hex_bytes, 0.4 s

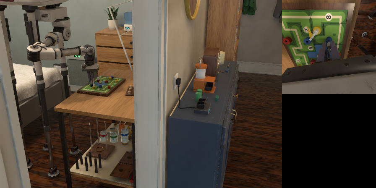R -367 771 2133, 0 100 0, -100 0 10, 11. Base. Camera 820, -1 38 92, 100 1 0

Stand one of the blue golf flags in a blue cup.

8057F7814800800800EC1800800800
